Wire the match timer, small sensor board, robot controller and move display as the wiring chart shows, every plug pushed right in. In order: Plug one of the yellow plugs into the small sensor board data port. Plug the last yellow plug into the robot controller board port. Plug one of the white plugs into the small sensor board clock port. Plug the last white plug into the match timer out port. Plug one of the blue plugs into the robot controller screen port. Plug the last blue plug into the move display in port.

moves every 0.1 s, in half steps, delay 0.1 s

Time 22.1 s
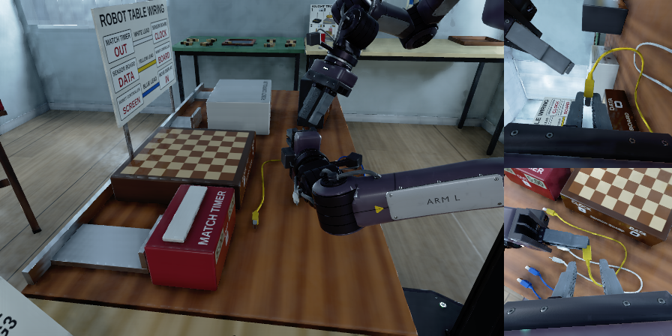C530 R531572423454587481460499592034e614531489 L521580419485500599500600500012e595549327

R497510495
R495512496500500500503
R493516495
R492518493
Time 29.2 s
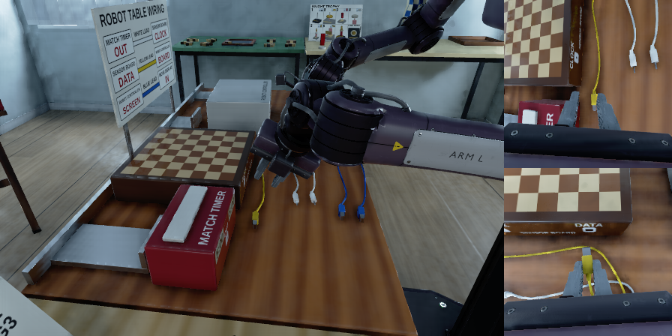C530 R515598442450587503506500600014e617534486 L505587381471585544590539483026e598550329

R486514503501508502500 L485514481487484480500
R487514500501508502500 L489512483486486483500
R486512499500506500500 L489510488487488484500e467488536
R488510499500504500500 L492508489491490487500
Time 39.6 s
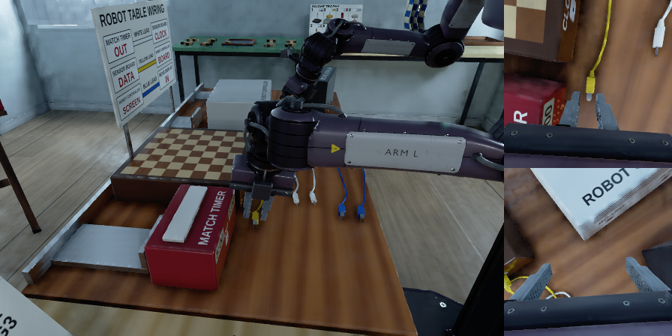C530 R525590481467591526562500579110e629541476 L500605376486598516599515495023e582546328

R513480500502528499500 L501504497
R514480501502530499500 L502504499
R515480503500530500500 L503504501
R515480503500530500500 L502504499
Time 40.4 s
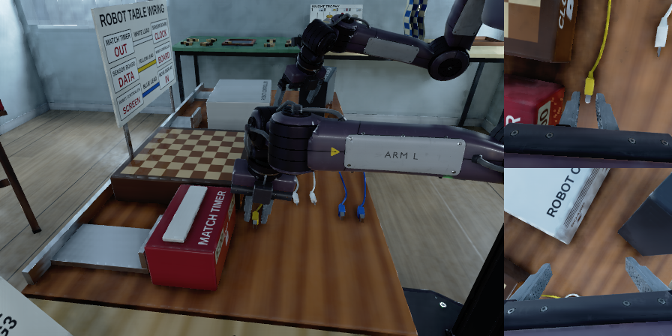C530 R531582482481591538590500544110e627546464 L500607376486598516599515495023e582546327

R516490505500528500500 L501502497
R517490507500530500500 L502504499
R521490509500530500500 L502504499
R523490513500530500500 L502502499
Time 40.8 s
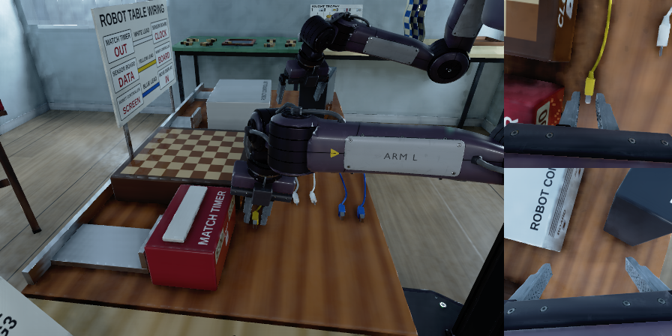C530 R534580484490591541597500522110e626548461 L500608376486598516599515495023e582546327

R522490515500530500500 L502502499
R521490518500528500500 L502502499
R522492520502528499500 L502502499502500499500
R525492521502530499500 L502504499
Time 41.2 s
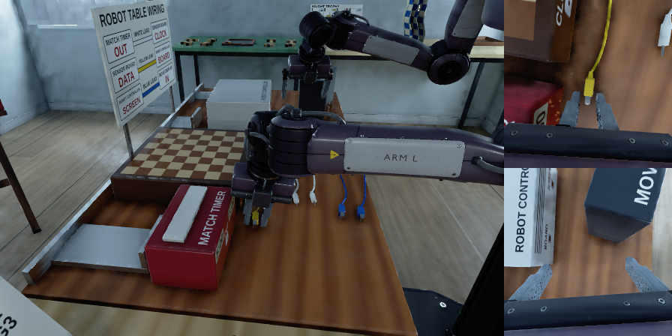C530 R539578487500591542600500500110e625548460 L500609376486598516599515495023e581546326

R524492523500530500500 L502504499
R524494523500526500500 L501502497
R523496522500522500500 L502502499
R518498517501518502500 L502502499
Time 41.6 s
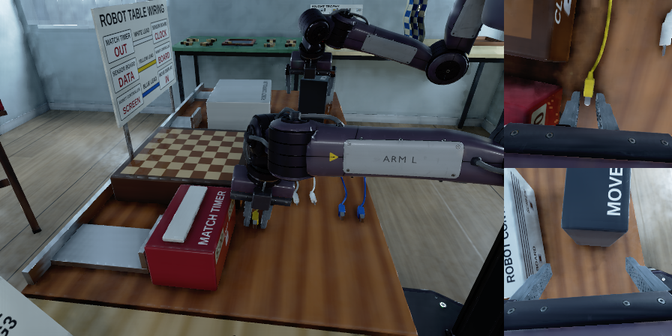C530 R544577492510591541597500477110e625548460 L500610375487598516599514495023e581546326

R513498511500514500500
R507498505
hold
hold
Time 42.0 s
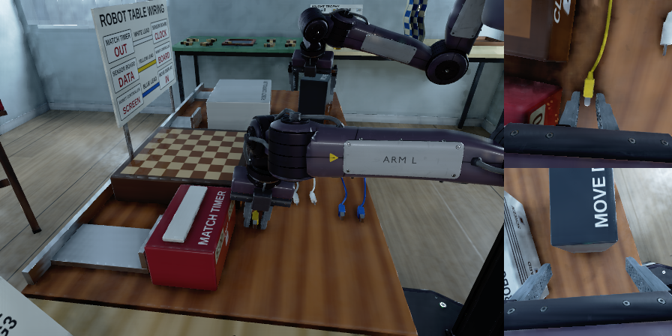C530 R547577496514591540594500467110e625548460 L500610376487598516599514495023e581546326

hold
L502498499500500500477
hold
hold
hold
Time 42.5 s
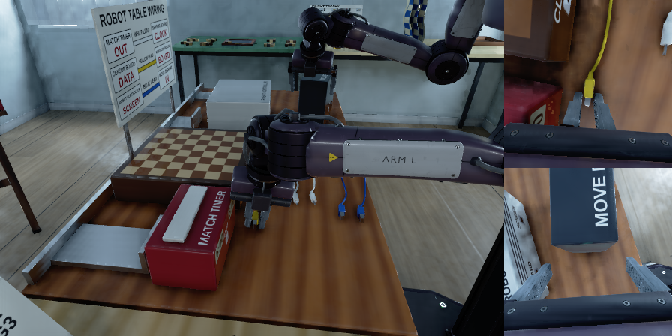C530 R547577495514591540595500467110e625548460 L500610376487598516599514495013e581546326

L502500499
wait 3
R504500507e495500498
R508500514
R511502521
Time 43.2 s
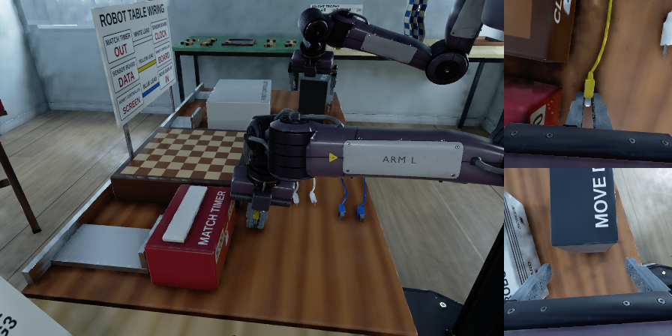C530 R547577496514591540595500467110e625548460 L500610376487598516599514495012e581546326

R513502527
R513502532
R513502536
R514502538
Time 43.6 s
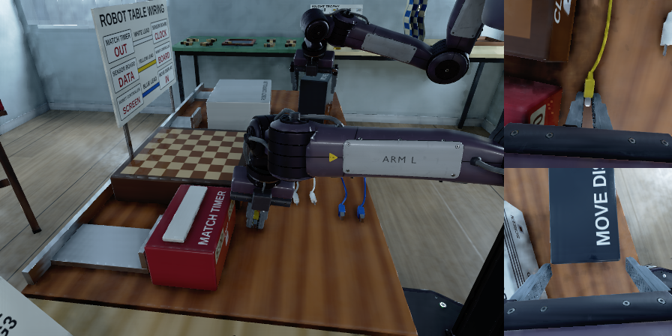C530 R549578502514591540595500467110e626548461 L500610376487598516599514495012e581546326

R514502538
R516502537
R515504535
R514504534
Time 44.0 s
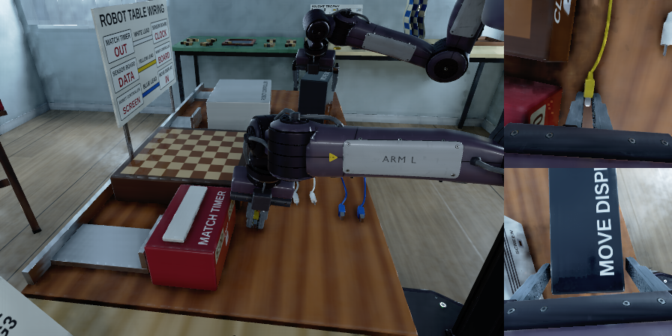C530 R552579511514591540595500467110e627547462 L500610376487598516599514495012e581546326

R512502530
R510502522
R507500517
R504498507
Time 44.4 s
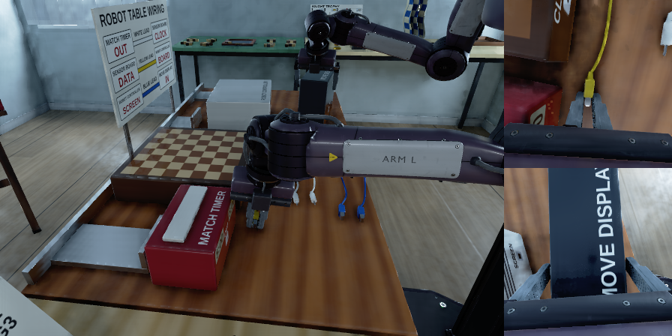C530 R554580518514591540595500467110e628546464 L500610376487598516599514495012e581546326

R503498501
hold
hold
R501498497501500502468
hold
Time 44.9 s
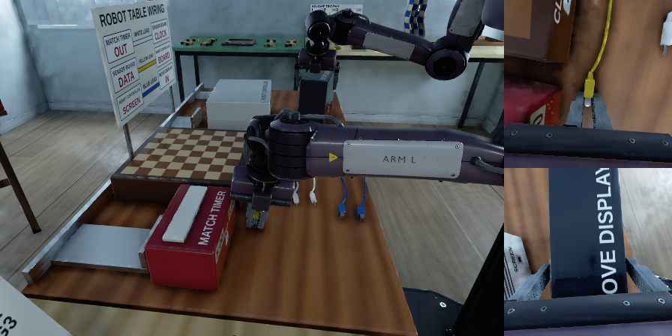C530 R555580519514591540595500467110e628546465 L500610376487598516599514495012e581546326

hold
hold
hold
hold
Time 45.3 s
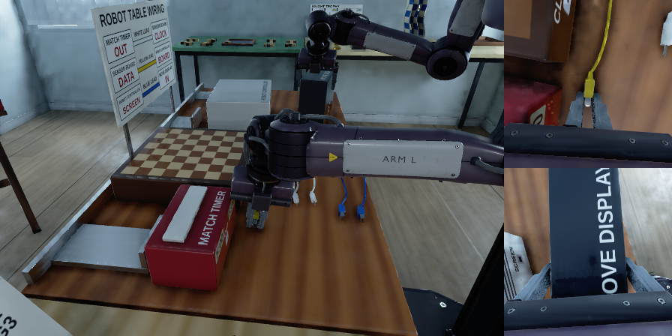C530 R555580519513591540595501467094e629546465 L500610376487598516599514495012e581546326

hold
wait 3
R502496499500498500500
R504496498
R507494496502494499500
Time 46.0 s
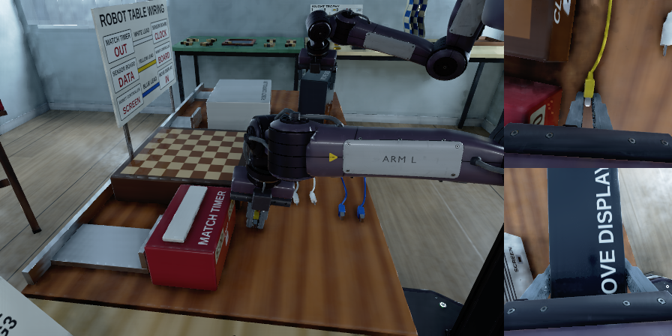C530 R555580519513591540594500467091e629546464 L500610376487598516599514495012e581545326

R510494497502492499500
R512494496502490499500
R512494498500490500500
R512494498500490500500
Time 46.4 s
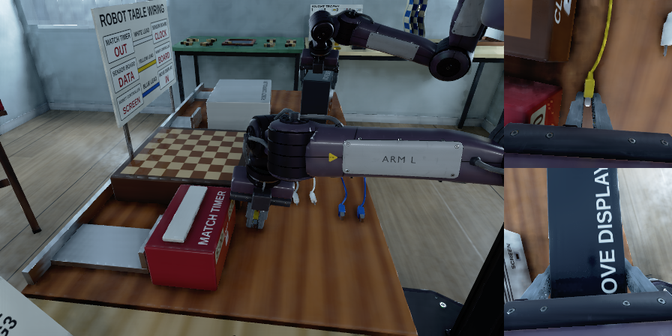C530 R556580519512591540596500472090e630547464 L500610376487598516599514495012e581546326

R512494498502492499500
R511494499500492500500
R512494498500492500500e500504491
R512494498500492500500
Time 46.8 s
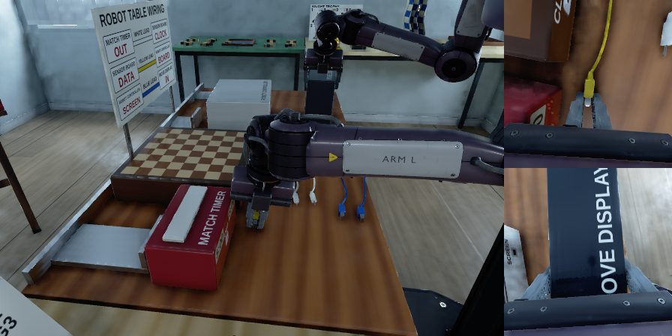C530 R559580519509591541598500479090e633547462 L500610376487598516599514495012e581546326

R511496499500492500500
R510496497500492500500
R508498498500494500500
R506498499500496500500
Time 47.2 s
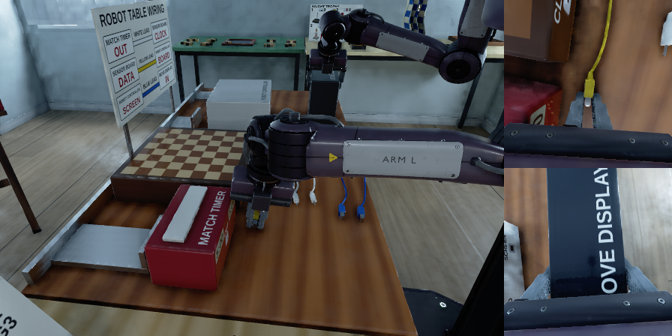C530 R561580518507591542599500485090e635547460 L500610376487598516599514495012e581546326

R506498499500496500500
hold
hold
hold
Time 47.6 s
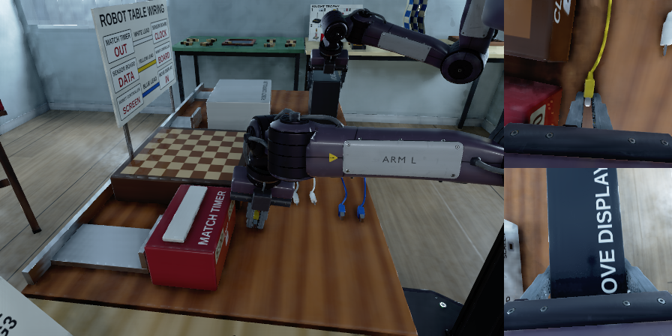C530 R561580518506591542599500486090e636547459 L500610376487598516599514495012e581546326

R502498499500500500500
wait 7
R502498499500500500520
hold
hold
hold
hold
hold
hold
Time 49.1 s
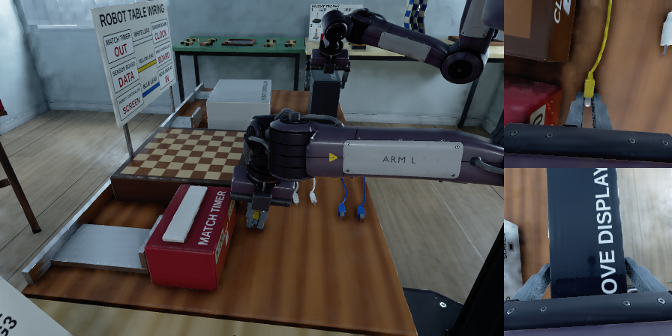C530 R561580518506591542599500486110e636547459 L500610376487598516599514495012e581546326

hold
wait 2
R501496486 L504484500502502504500
R500494470 L510468501504506507500
R502492453 L514456501507508510500
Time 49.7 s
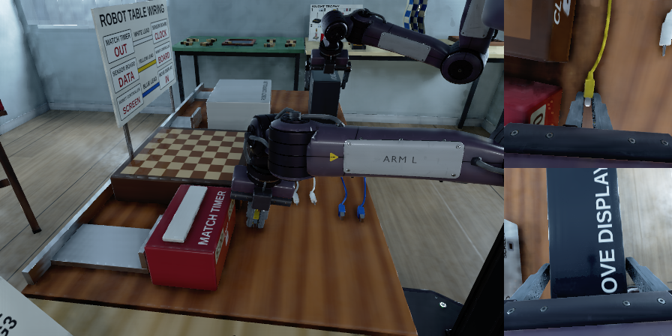C530 R561580517506591542599500486110e636547459 L500609376486598517599515494012e582546326

R503492442 L518448504511510512500
R499490435 L516454509513514516500
R497490431 L511464517514516517500
R493492433500498500500 L508470523514516517500
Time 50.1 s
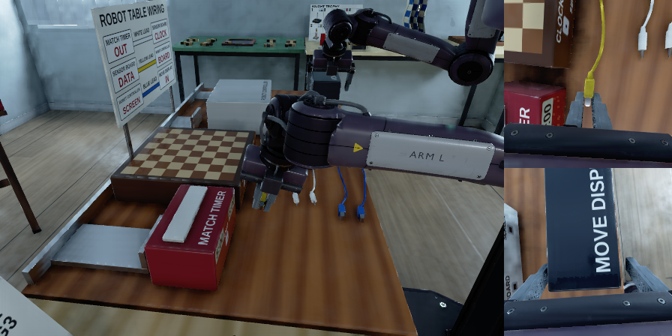C530 R561578505506591542599500486110e639548456 L503599377478594526596525488012e589548325

R489492438500500500495e495502491 L510470527515516519500
R486492444497506504500 L512472530515516519500
R482494450493512508487 L513476532515516519500
R481496456491516512500 L514478534517516518500
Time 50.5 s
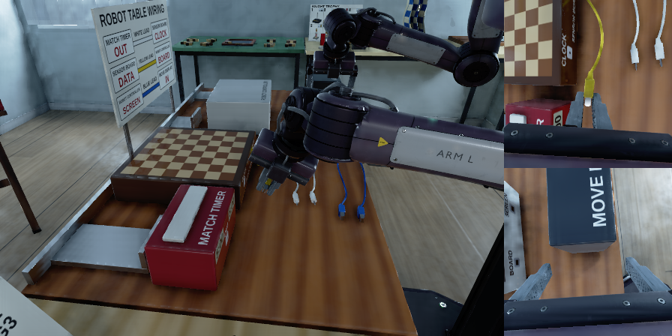C530 R558577492506591541599501485110e639548453 L505593383470587539589540480012e594549319

R482494462490518515479 L515480535517516518500
R483494464490520515500 L514480538515516519500
R482494467489520513491 L516482542515516519500
R479494470489520513500 L516486542515514519500
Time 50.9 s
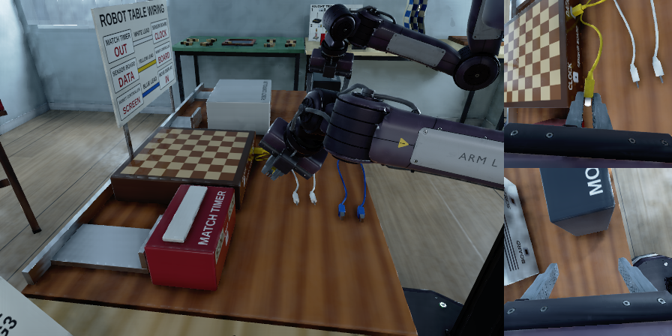C530 R554576483501594534595509471089e637549449 L508588392464577553579555475012e598549314

R478496471488520516492 L515488540516514521500e520502496
R479498470488518516500 L515490535516516521500
R481498469490518515492 L514490534515516519500
R479496470490520515500 L513492532514516517500
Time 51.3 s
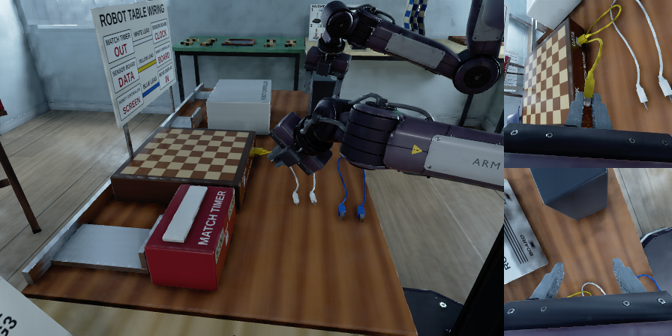C530 R549575476496597525588516456072e634550444 L511586401460564566567569473012e603549312

R479496470490520515492 L514494534515516519500
R478496468490520515500 L513494532515516519500
R479494466490520515493 L513494532515516519500
R483494464489520513500e493500483 L513492532515516519500
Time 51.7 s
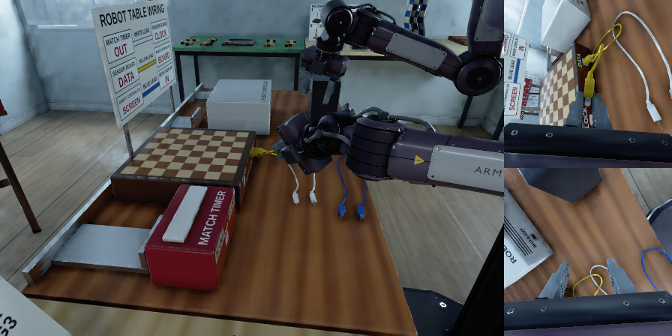C530 R544575470488597519578521441056e633550442 L513584408461550577553581474012e604549312

R484494461488520511497 L513494532517516518500
R483494457489520508500 L513494532517516518500
R485496456487522505500 L512492530515516519500
R484496454486522503500 L512492530515516519500
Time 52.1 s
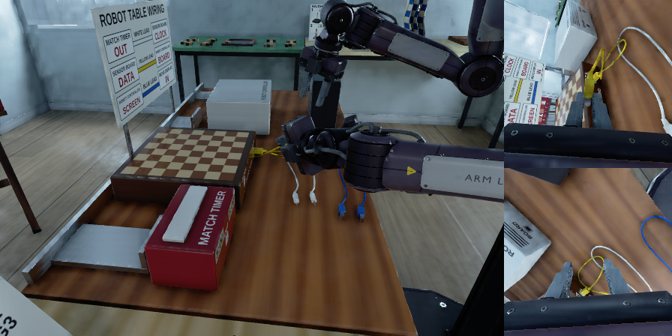C530 R539574461483598513566521428046e632550439 L516583416465535587537590479012e602549313

R485494451485522501494 L511494533514516517500
R485492451485522501500 L510492531514516517500e476502520
R482492450485522501500 L512492530515516519500
R482492450487522500500 L512492530515516519500
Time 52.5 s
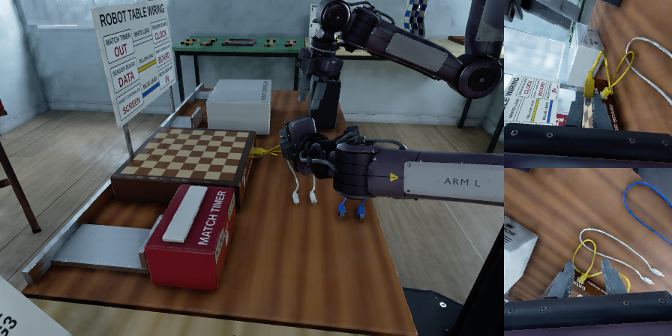C530 R535573450482598505552513415040e628551436 L518582423472520594522597486012e597549316

R481492449488522502495e483498502 L510494531515516519500
R484494450488520502500 L509494529514514517500
R486494457488518502500e488500507 L508494523510512515500
R489494467490514503500 L510496518508510511500
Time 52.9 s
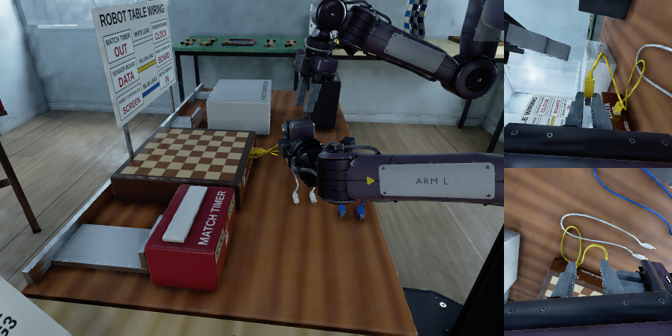C530 R531571439482598498536504407035e625551435 L520581430482505598506600496012e590548320

R495496478494510501500 L507498512507508508500
R500496487 L504498507503504505500
R502498495498502501503
L502498499
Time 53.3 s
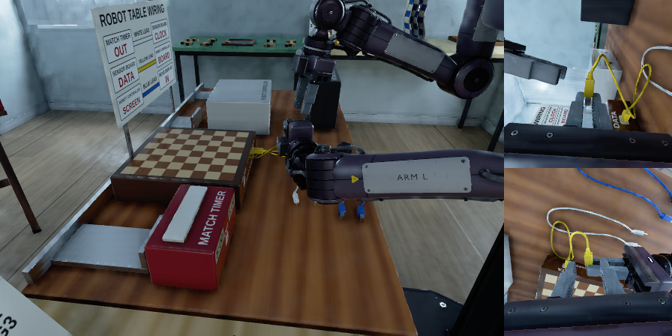C530 R529571434481598494529500404035e624551436 L521580433487500599500600500012e585547322

hold
hold
R503500501500498500496
hold
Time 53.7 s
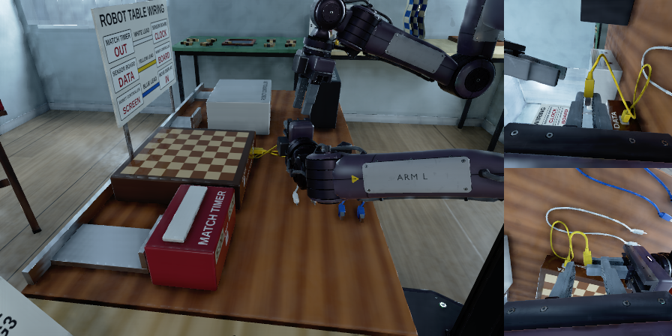C530 R529571434480598494528499404038e624551436 L521580433487500599499600500012e585547322

R502498499
R502498499500500500506
hold
R502502499
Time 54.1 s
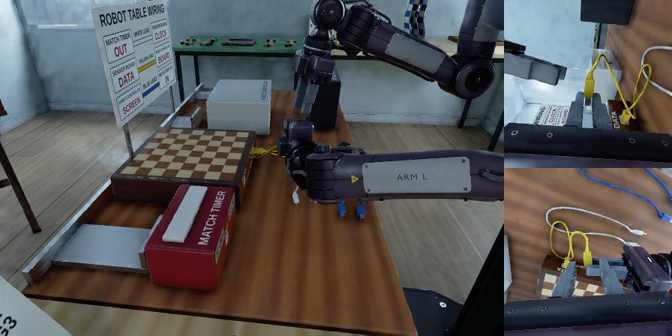C530 R529571434480598493529499404034e624551435 L521580433487500599499600500012e585547322

R500504500e496502514
R500510500
R498514501500502500503
R497518499
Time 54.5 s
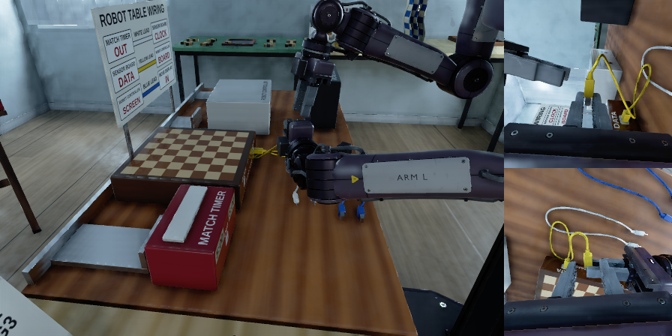C530 R528573434481598493529499404034e624551437 L521580433487500599499600500012e585547322

R497520499
R499520498501500502494
R497520499
R497520499
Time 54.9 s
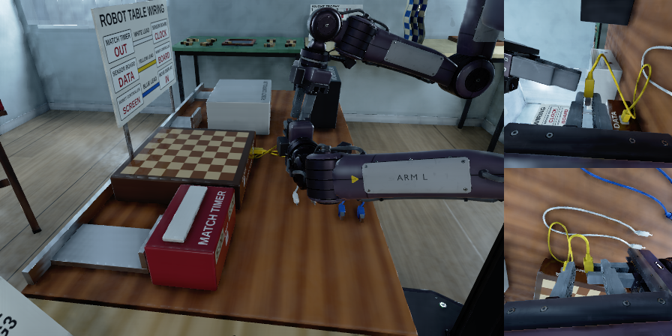C530 R527577434480598494528500404037e625551437 L521580433487500599499600500012e585547322

R497518499
R497514499500502500504e495500507
R500508500
R502504499
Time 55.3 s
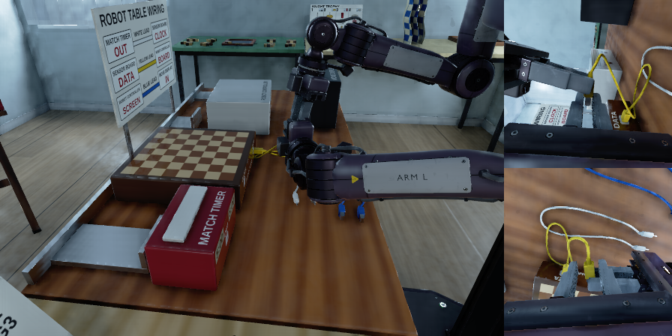C530 R526581434480598494527500404030e625551438 L521580433487500599499600500012e585547322

hold
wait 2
R502498499500500500496
R503498496500500500470
hold
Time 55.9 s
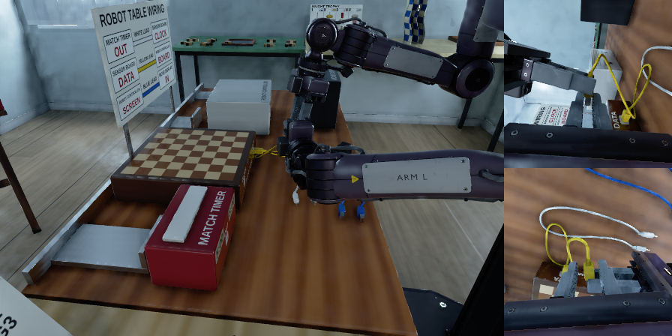C530 R526582434480598494527500404030e625551438 L521580433487500599499600500012e585547322

hold
hold
hold
hold
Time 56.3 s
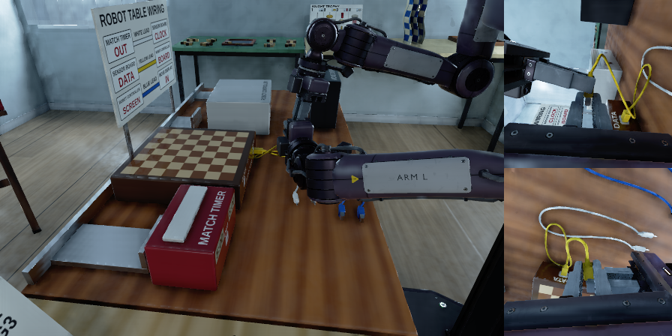C530 R527582433480598494527500404014e625551438 L521580433487500599499600500012e585547322

hold
hold
L502498499500500500516
hold
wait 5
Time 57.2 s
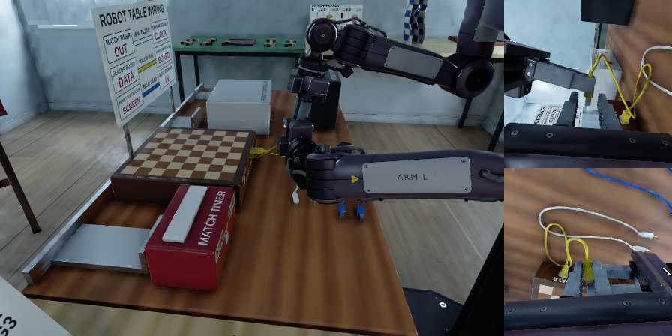C530 R527582433480598494527500404014e625551438 L521580433487500599500600500028e585547322

hold
R501498506 L502498483
R498498513 L500498466
R494498519 L499500448
R492498527 L501500443
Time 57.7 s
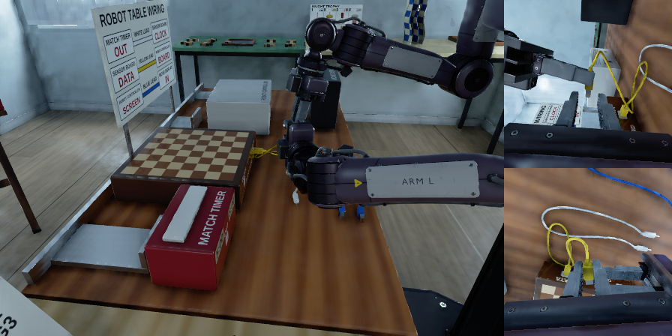C530 R526582435480598494527499404014e625551438 L520580428487500599499600500028e586547320

R493500533 L501502461500494491500
R496502534500504500500 L502500487497488481500
R500502534500506500500 L505500502495484478500
R501502536501508502500 L505500504494482476500
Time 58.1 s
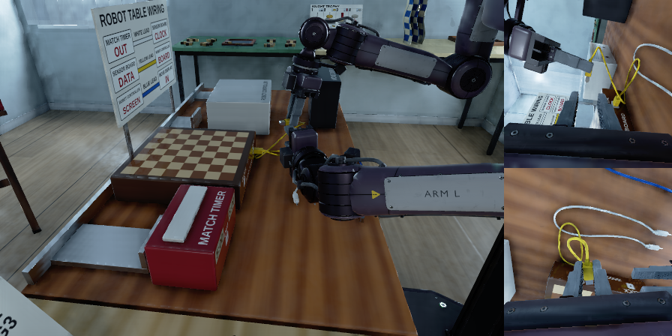C530 R524582442480598494525499403014e623551436 L520581421481503598509600498028e591547314

R501506536501508502500 L505500504495480473500
R503510535500508500500 L504502503495480473500
R503510535500510500500 L505502504495482473500
R503512535502510499500 L503502505495482473500e542506523
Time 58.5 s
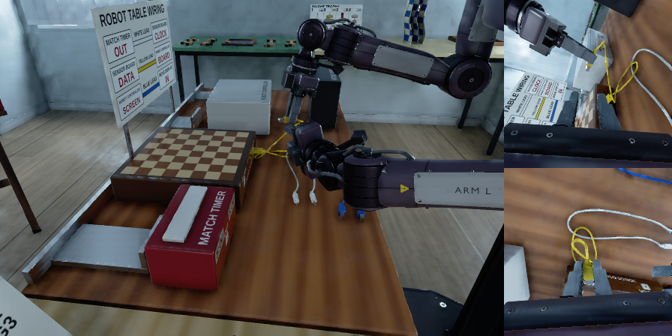C530 R525584450480598495519499402014e622551436 L521581422469513594529596497028e602550316

R505514534502508499500 L506502506495480473500
R506514536500508500500 L506502506495480473503
R506514536500508500500 L506502506496482475500
R505516534501508502500 L505502504496482475500
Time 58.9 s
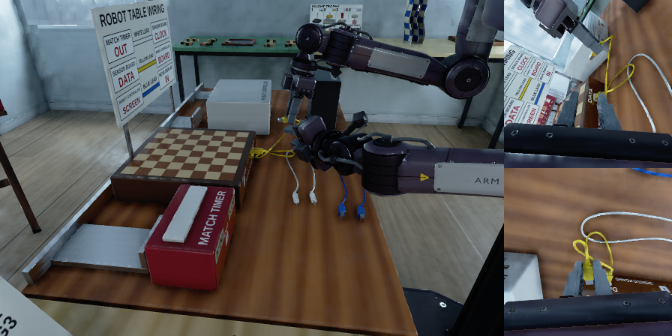C530 R525587459480598497513499401014e622551436 L522582423459524588549587499028e611550321

R505516534501510502500 L505504504495482473500
R508516532500508500500 L505502504496482475497
R506510519500504500500 L502500504497490486500e494500494
R503502505 Le466500457
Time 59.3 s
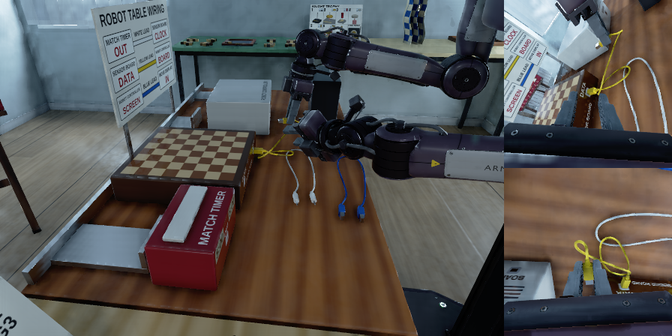C530 R526591466479598498507499400014e621551435 L523583425454535581564576503031e617550326

L501500497500500500506e453496446
Le451494447
Le448490451
L503496501500500500500e446488454
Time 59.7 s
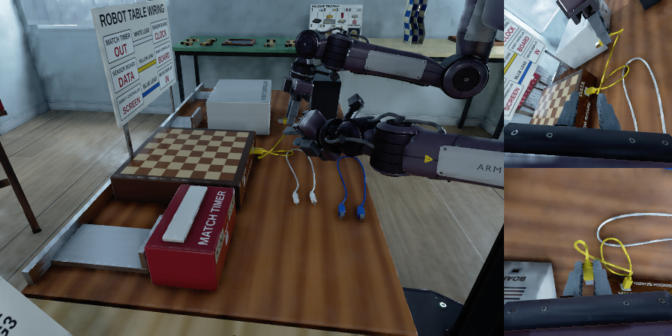C530 R526591466479598498506500400014e621551435 L522583424454536581565576503027e609550315

R502500504500502500500 L503498501498498496500e454488466
R502506517500506500500 L503502501497490486500
R505512531500508500500 L504504503495484478500
R507514535500508500500 L506502503496482475500
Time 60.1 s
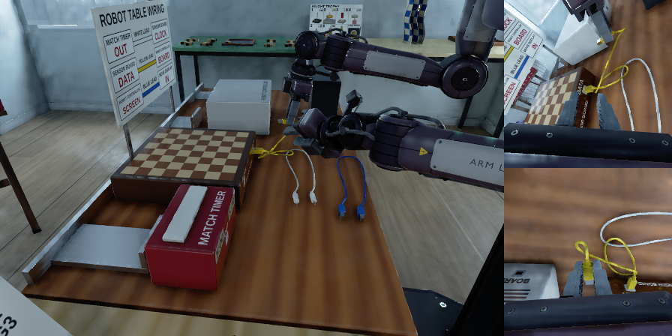C530 R526592469479598499504499400014e621550435 L522583425453541578570571505027e601548309

R505512534500508500500 L506502503495482473500
R502512533500506500500 L504506503495482473500
R498512535501504502500 L503506501495480473500
R497512533503504501500 L504504498495480473500e498504526
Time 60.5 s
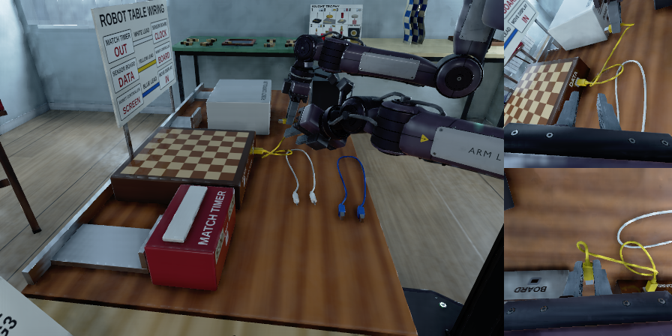C530 R527596477479598499498499400014e618550435 L523585426452554569582556514027e603549314

R499510532502504499500 L504504500493482474500e488502520
R500512534500504500500 L504506500493482474500
R496512534500504500500 L504508500495482473500
R496512534500504500500 L504508500495482473500
